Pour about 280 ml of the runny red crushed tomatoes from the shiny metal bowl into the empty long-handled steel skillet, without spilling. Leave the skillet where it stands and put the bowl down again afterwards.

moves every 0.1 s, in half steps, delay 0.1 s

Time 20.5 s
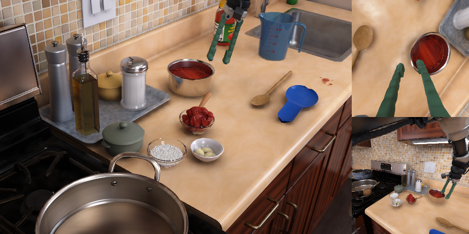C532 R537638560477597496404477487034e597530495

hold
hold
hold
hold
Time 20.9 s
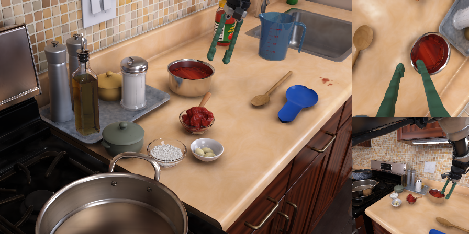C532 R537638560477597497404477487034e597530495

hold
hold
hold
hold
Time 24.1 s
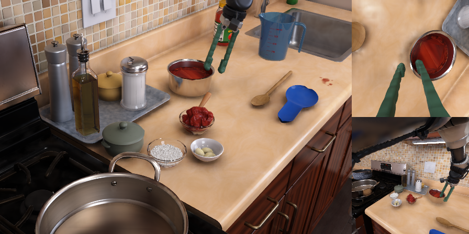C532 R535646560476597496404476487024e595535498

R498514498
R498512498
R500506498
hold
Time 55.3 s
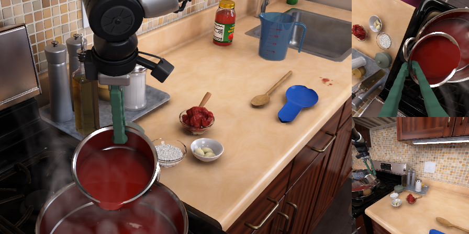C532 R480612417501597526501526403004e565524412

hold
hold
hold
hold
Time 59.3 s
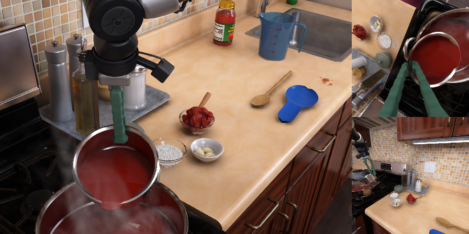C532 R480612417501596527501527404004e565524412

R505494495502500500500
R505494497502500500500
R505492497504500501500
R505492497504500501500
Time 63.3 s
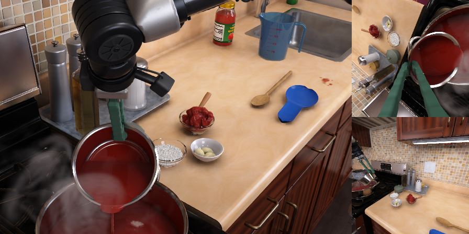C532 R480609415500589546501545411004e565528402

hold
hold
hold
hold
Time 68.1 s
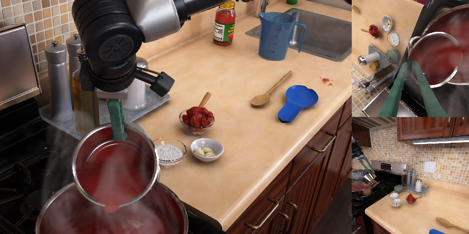C532 R480609415500589545501545411004e565528402

hold
hold
hold
hold
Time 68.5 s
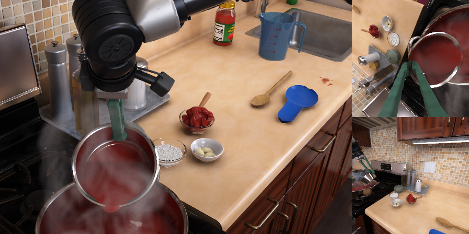C532 R480609415500589545501545411004e565528402

hold
hold
hold
hold
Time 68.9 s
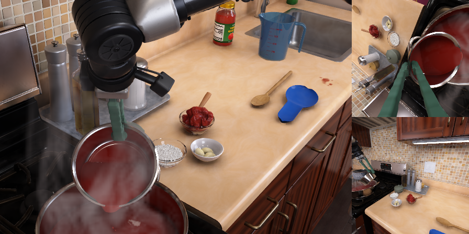C532 R480609415500589545501545411004e565528402

hold
hold
hold
hold
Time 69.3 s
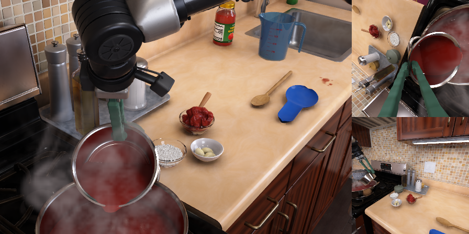C532 R480609415500589545501545411004e565528402

hold
hold
hold
hold
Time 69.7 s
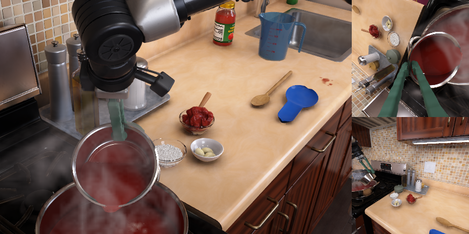C532 R480609415500589545501545411004e565528402

hold
hold
hold
hold
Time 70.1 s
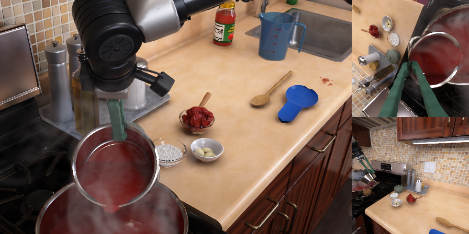C532 R480609415500589545501545411004e565528402

hold
hold
hold
hold
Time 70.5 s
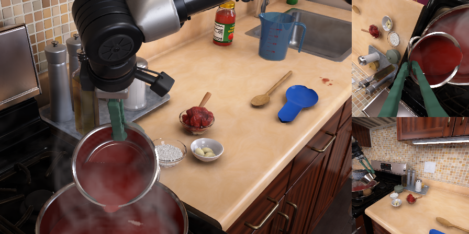C532 R480609415500589545501545411004e565528402

hold
hold
hold
hold
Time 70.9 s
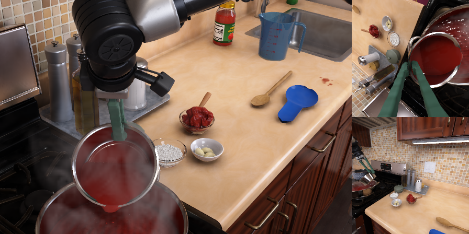C532 R480609415500589545501545411004e565528402

hold
hold
hold
hold
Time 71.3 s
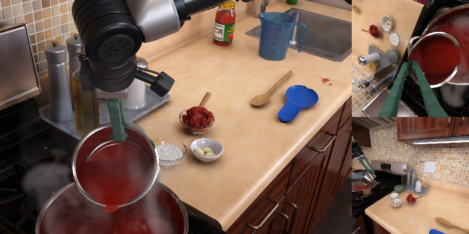C532 R480609415500589545501545411004e565528402

hold
hold
hold
hold
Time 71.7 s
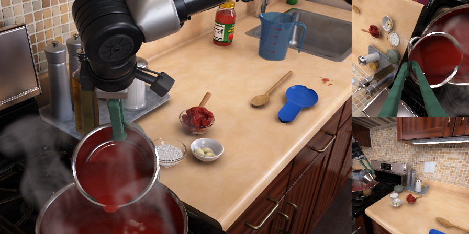C532 R480609415500589545501545411004e565528402

hold
hold
hold
hold
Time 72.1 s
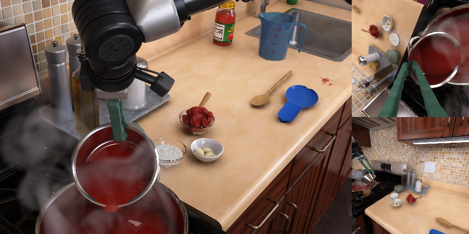C532 R480609415500589545501545411004e565528402

hold
R505496497500500500500
R505496497502500500500
R505494495502500500500
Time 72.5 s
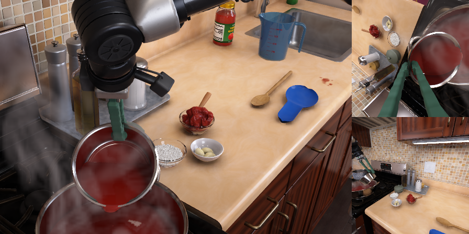C532 R480609415500589546501546411004e565528402

R505494495504500501500
R505494495504500501500
R505494495504500501500
R503494494
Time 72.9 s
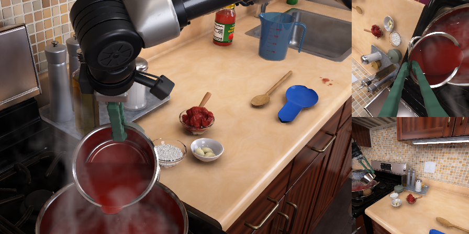C532 R480608415500587549501549413004e565529400

R505494495502500500500
R505494497504500501500
R505494497
hold
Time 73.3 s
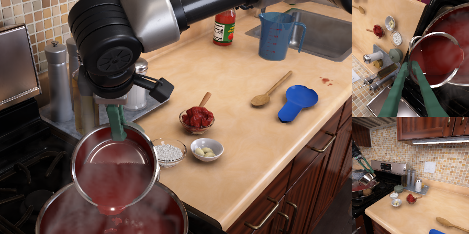C532 R480608414500586551501551414004e565530399

hold
hold
hold
hold
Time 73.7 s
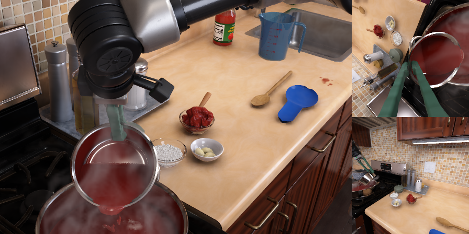C532 R480608414500586551501551414004e565530398

hold
hold
hold
hold
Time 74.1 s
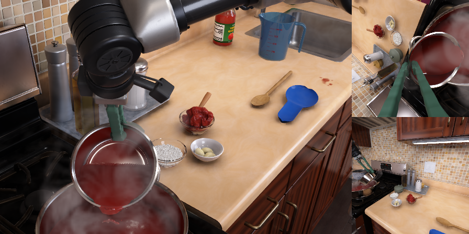C532 R480608414500586551501551414004e565530398

hold
hold
hold
hold
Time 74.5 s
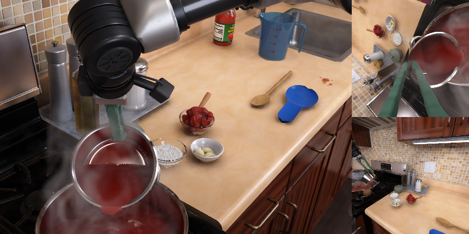C532 R480608414500586551501551414004e565530398

hold
hold
hold
hold
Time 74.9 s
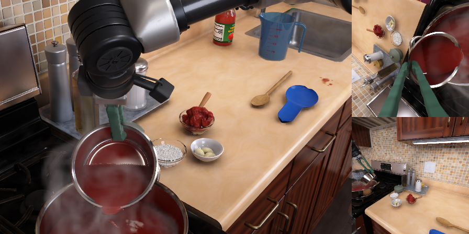C532 R480608414500586551501551414004e565530398

hold
hold
hold
hold
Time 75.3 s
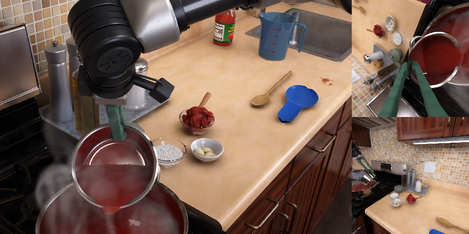C532 R480608414500586551501551414004e565530398

hold
hold
hold
hold
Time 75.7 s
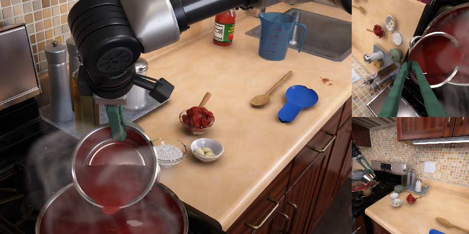C532 R480608414500586551501551414004e565530398

hold
hold
hold
hold
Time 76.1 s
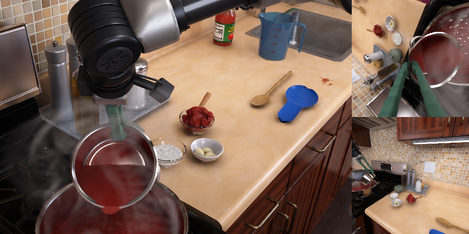C532 R480608414500586551501551414004e565530398

hold
hold
hold
hold
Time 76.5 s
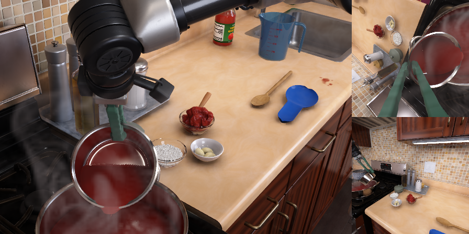C532 R480608414500586551501551414004e565530398

hold
hold
hold
hold
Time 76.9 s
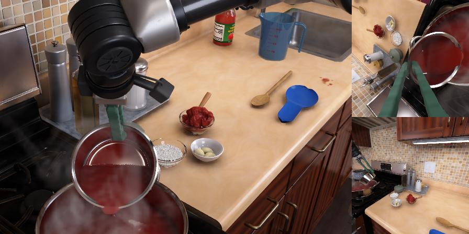C532 R480608414500586551501551414004e565530398

hold
hold
hold
hold
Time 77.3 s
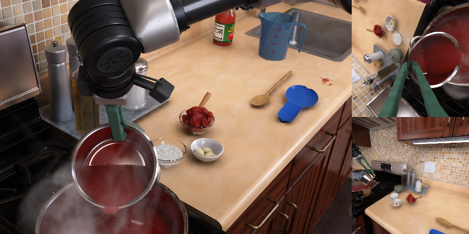C532 R480608414500586551501551414004e565530398

hold
hold
hold
hold
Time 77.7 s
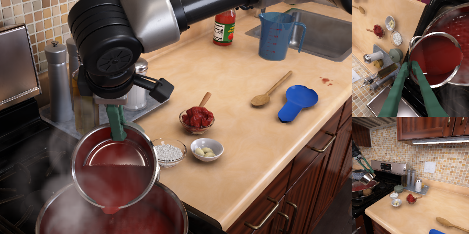C532 R480608414500586551501551414004e565530398

hold
hold
hold
hold
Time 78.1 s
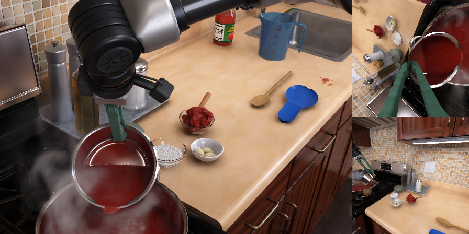C532 R480608414500586551501551414004e565530398

hold
hold
hold
hold
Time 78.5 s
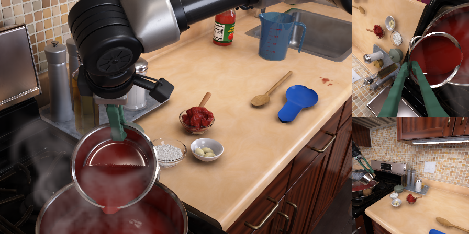C532 R480608414500586551501551414004e565530398

hold
hold
hold
hold
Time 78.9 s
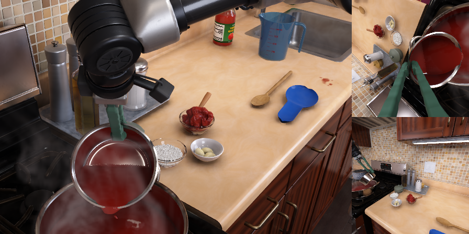C532 R480608414500586551501551414004e565530398

hold
hold
hold
hold
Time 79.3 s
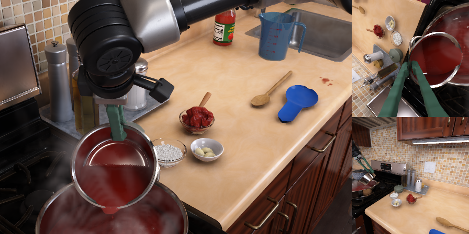C532 R480608414500586551501551414004e565530398

hold
hold
hold
hold
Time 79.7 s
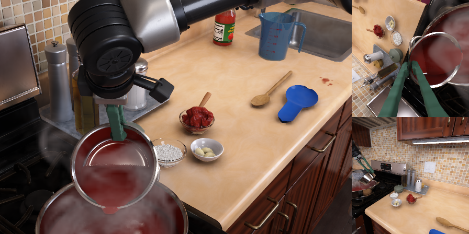C532 R480608414500586551501551414004e565530398

hold
hold
hold
hold
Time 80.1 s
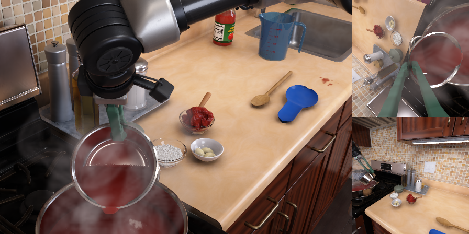C532 R480608414500586551501551414004e565530398

hold
hold
hold
hold
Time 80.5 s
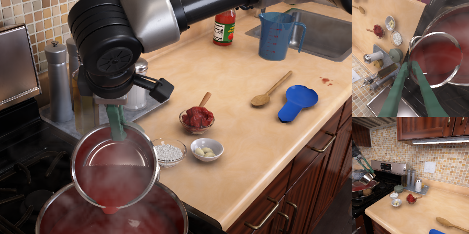C532 R480608414500586551501551414004e565530398

hold
hold
hold
hold
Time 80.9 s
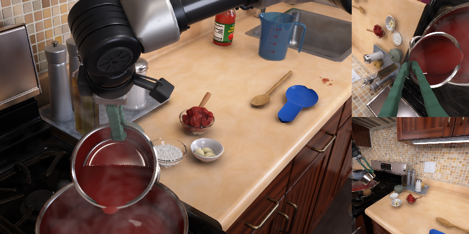C532 R480608414500586551501551414004e565530398

hold
hold
hold
hold
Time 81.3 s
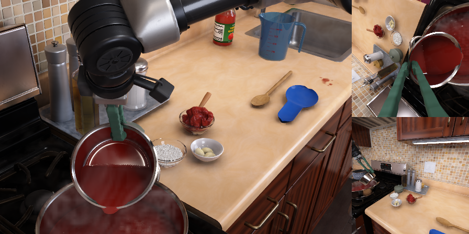C532 R480608414500586551501551414004e565530398

hold
hold
hold
hold
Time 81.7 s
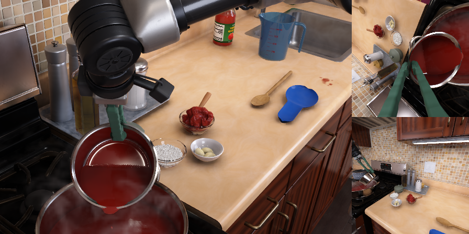C532 R480608414500586551501551414004e565530398

R506498499498500500500
R506500499496500499500
R506502501492500500500
R505502505490500500500
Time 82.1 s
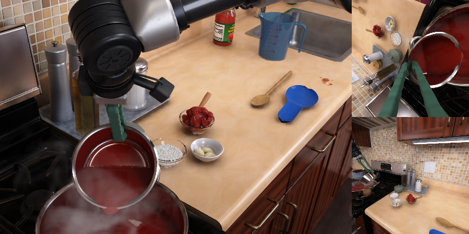C532 R480608414500587550501550413004e565530399

R505504507486500499500
R503508507484500499500
R504508509482500501500
R504506509480500500500
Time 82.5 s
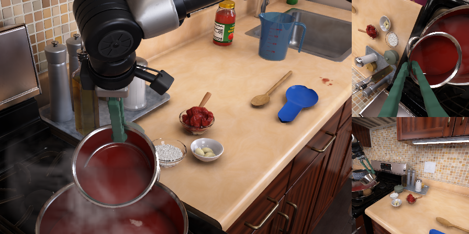C532 R480610416501591541501541409004e565527404

R507504507478500500500
R504506509476500499500
R503504507476500499500
R504500509476500499500
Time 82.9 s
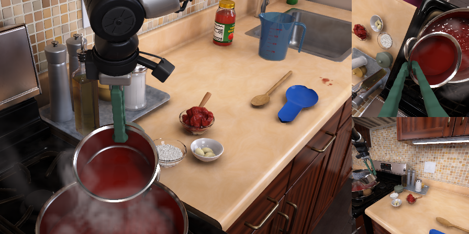C532 R480612418500597525501525403004e566524412

R505498505476500499500
R506500503476500499500
R504498503476500499500
R504498503476500499500
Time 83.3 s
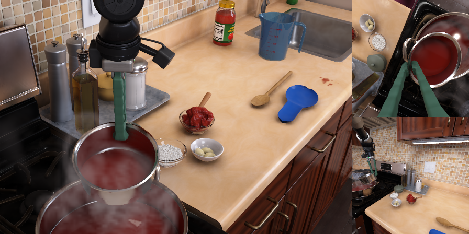C532 R480613419501600508501508400004e566522422

R504498501476500499500
R504500499478500500500
R505500497480500498500
R505500495482500499500
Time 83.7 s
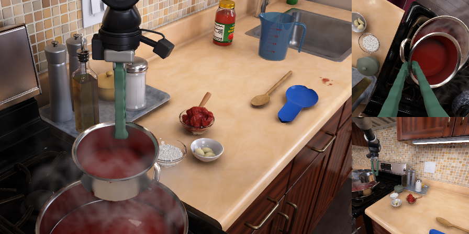C532 R480614420501600491502491400004e566522430

R505500497486500499500
R505498497488500500500
R505498497490500500500
hold
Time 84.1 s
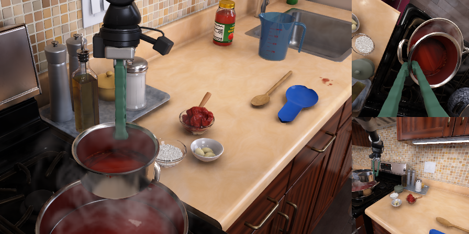C532 R480614419502598482501482402004e566523435

hold
hold
hold
hold
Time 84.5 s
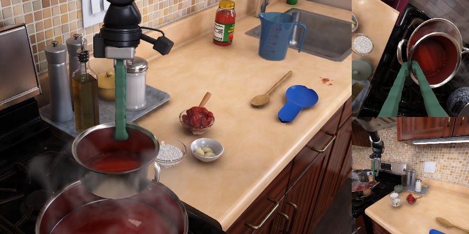C532 R480614419501598481502481402004e566523436

hold
hold
hold
hold
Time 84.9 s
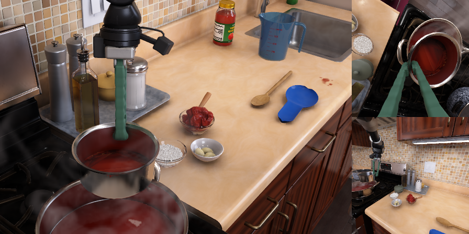C532 R480614419501598481502481402004e566523436

hold
hold
hold
hold
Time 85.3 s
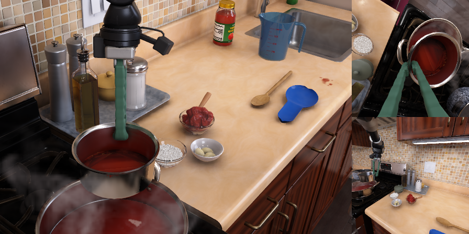C532 R480614419501598481502481402004e566523436

hold
hold
hold
hold
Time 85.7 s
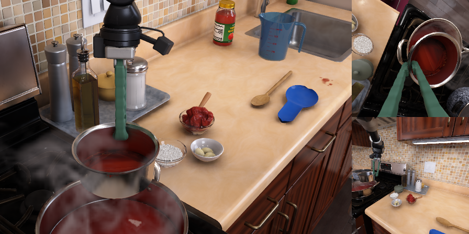C532 R480614419501598481502481402004e566523436

hold
hold
hold
hold
